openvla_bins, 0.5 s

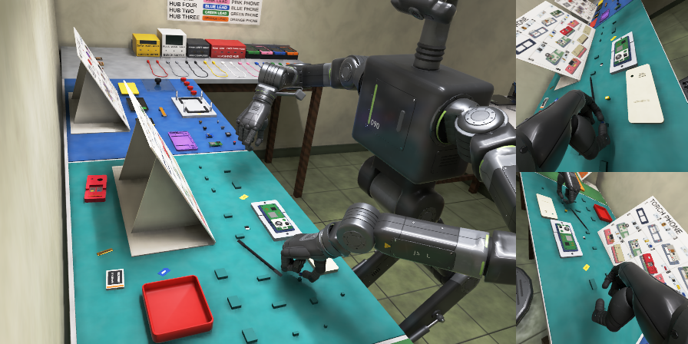R -14 -68 1262, -12 87 47, -45 37 -81, 11, tips 17 28 107, 17 66 108, 6 43 74, -10 40 66, -21 39 59. L 89 225 926, -12 87 48, 76 39 -52, 0, tips 17 -35 106, 19 -55 108, 7 -44 69, -10 -41 61, -21 -40 55. Base. Camera 634, 12 -88 -47

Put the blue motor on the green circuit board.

128 128 128 128 128 128 29 128 128 128 128 128 128 128 128 128 128 128 128 128 128 128 125 112 138 127 123 125 1 128 128 128 128 128 128 128 128 128 128 128 128 128 128 128 128 128 128
